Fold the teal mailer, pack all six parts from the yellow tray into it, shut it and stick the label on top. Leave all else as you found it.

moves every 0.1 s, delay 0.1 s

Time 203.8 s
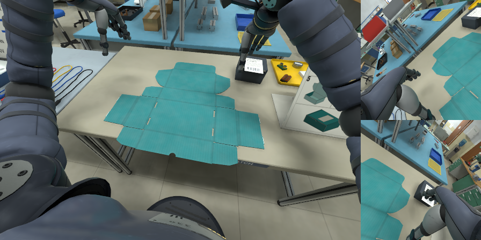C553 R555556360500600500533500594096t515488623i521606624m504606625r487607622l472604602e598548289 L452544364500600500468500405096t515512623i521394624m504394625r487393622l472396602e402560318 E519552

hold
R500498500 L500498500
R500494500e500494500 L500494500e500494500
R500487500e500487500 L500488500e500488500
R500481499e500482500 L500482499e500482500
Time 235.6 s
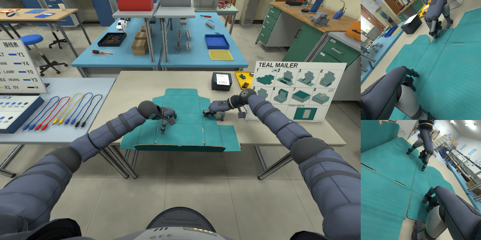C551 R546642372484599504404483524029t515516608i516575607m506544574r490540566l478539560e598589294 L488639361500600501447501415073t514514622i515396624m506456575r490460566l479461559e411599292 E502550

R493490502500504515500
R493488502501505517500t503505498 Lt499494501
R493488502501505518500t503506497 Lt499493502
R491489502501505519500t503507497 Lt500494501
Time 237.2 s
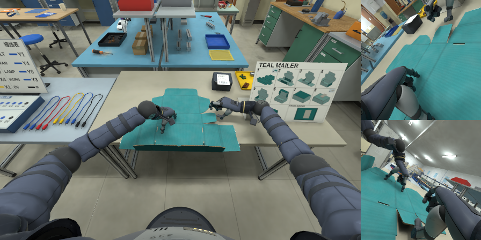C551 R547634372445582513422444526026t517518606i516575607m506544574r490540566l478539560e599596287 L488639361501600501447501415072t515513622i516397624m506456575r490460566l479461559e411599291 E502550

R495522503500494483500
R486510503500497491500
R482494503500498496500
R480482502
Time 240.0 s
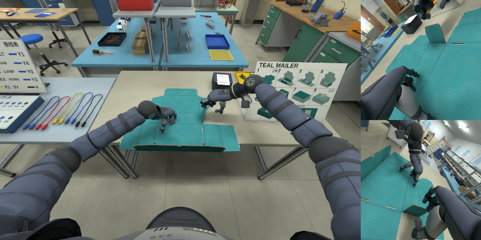C551 R545619362488599504405487530026t516519607i516575607m506544574r490540566l478539560e612581288 L488639361500600501447501415072t515513622i515396624m506456575r490460566l479461559e411599292 E502550

R540502459496508492500
R539502460496508492500
R534505458497509494500 Lt504495501
R528508454498509496500 Li503512503
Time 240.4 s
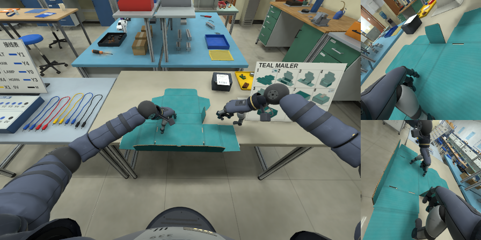C551 R563621340500600501410499544026t516519607i516575607m506544574r490540566l478539560e628575270 L488640361500600501447501415072t515513622i515397624m506456575r490460566l479461559e411599291 E502550

R518512449500508501500
R509514446503508505500
R504517445504509507500
R501518448504509508500
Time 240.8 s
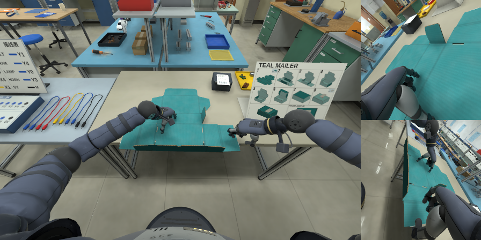C551 R567626316494600506417491555026t516519607i516575607m506544574r490540566l478539560e639565246 L488640361500600501447501415072t515513622i515396624m506456575r490460566l479461559e411599292 E502550

R494521460505508509500
R488523473506507510500
R486521482507507510500
R487516489506505508500
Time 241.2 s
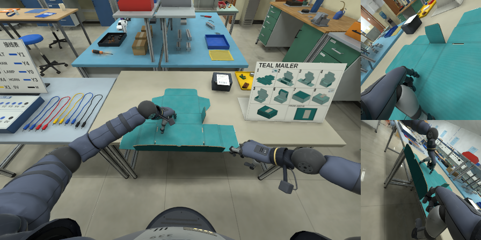C551 R562635304481597517426474562026t516519607i516575607m506544574r490540566l478539560e642557236 L488640361500600501447501415072t515513622i515396624m506456575r490460566l479461559e411599292 E502550

R488513493505503507500
R489512496504503506500
R489512495504503506500 Li504512503
R492511496503503504500
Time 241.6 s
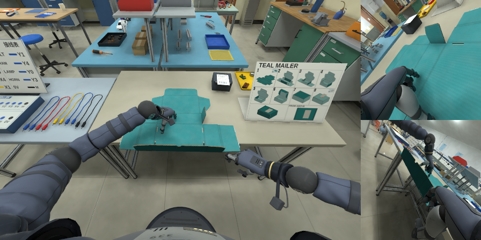C551 R557638302474594524431465563026t516519607i516575607m506544574r490540566l478539560e641564233 L488640361500600501447501415072t515513622i515396624m506456575r490460566l479461559e411599292 E502550

R497507498501502502500
hold
R500502503500500500500
hold
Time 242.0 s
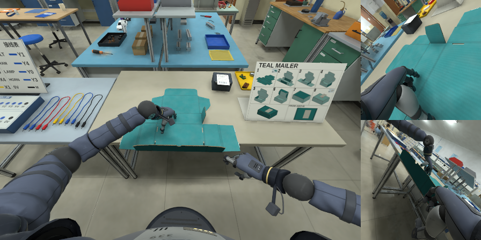C551 R556640301473593526432463563026t516519607i516575607m506544574r490540566l478539560e640568230 L488640361500600501447501415072t515513622i516396624m506456575r490460566l479461559e411599292 E502550

hold
hold
Li503512503
R501500502
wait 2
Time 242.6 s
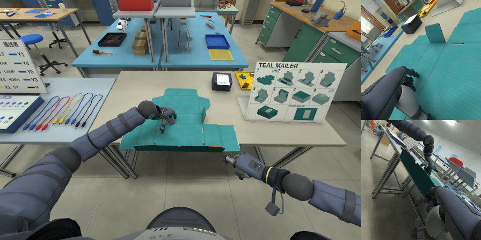C551 R556640301473593526432463563026t516519607i516575607m506544574r490540566l478539560e640567230 L488640361500600501447501415072t515513622i516396624m506456575r490460566l479461559e411599292 E502550

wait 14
Li502512503
hold
hold
hold
hold
hold
hold
hold
Li503512503
hold
hold
hold
hold
hold
hold
hold
R494508510504502505500t499493505i499507507
R489514519508505508500t499488512i499509512
R492514524507507507500t499490511
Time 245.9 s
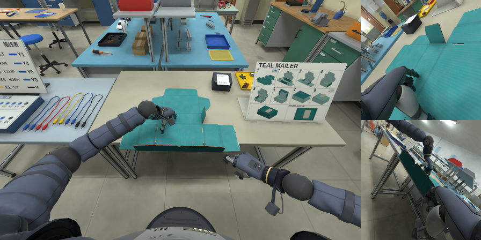C551 R553642305468589532437455563036t516513613i515582615m506544574r490540566l478539560e637577226 L488640361500600501447501415072t515513622i515396624m506456575r490460566l479461559e411599292 E502550

R496508528504507504500i499504505
R498503531499508500500
R498498531494509496500t500499501i500502501e496511523
R494494528488510492500e499504535
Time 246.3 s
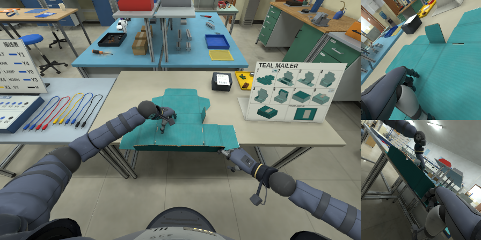C551 R552644315470588536444453568042t515508619i515586620m506544574r490540566l478539560e632587230 L488640361500600501447501415071t515513622i515396624m506456575r490460566l479461559e411599292 E502550

R489491524483511488500e495508543
R483489520481512488500e485519544
R479489516481514489500e475529544
R477489514483516491500
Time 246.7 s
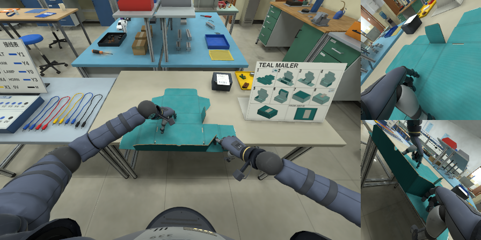C551 R547640323489598518452479585044t515507620i515586621m506544574r490540566l478539560e626594249 L488639361500600501447501415071t515513622i515397624m506456575r490460566l479461559e411599292 E502550

R475488512485516493500
R474488508490516495500
R473488503495515497500
R472489500498515499500
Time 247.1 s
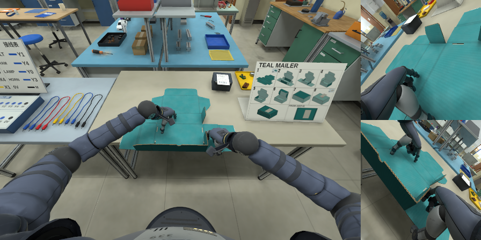C551 R536634326500600501473499596044t515507620i515587620m506544574r490540566l478539560e610606264 L488639361500600501447501415071t515513622i515397624m506456575r490460566l479461559e411599291 E502550

R472491498499516500500i500501499
R472495494500516500500
R472498490500515500500
R475501485500510500500e469512507
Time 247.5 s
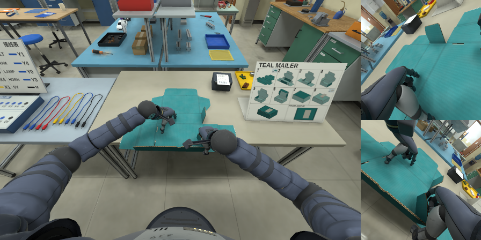C551 R524630323500600500495500600044t515507620i515588620m506544574r490540566l478539560e593614270 L488639361500600501447501415071t515513622i515397624m506456575r490460566l479461559e411599292 E502550

R480502483i500499501
R490502489
R497502497499501500500
hold
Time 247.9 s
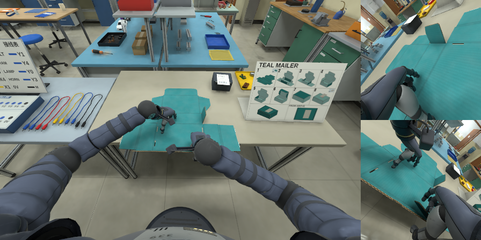C551 R518630317500600501502499600044t515507620i515587620m506544574r490540566l478539560e587616271 L488639361500600501447501415071t515513622i515397624m506456575r490460566l479461559e411599292 E502550

R503503505499499500500
R515505515500496500500
R529507524500492500500m501500501
R539506523500486500500 Li503512503
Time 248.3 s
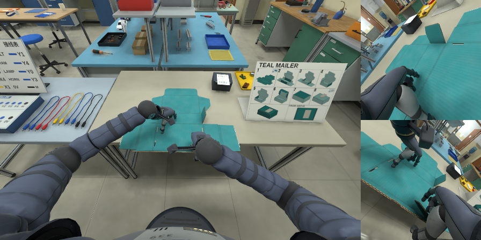C551 R522631320500600500498500600044t515507620i515587621m506544574r490540566l478539560e595613270 L488639361500600501447501415071t515513622i515397624m506456575r490460566l479461559e411599292 E502550

R541501516500482500500m500500501
R536485511500478500500m499500500
R530470509500474501500
R531469507500470501500
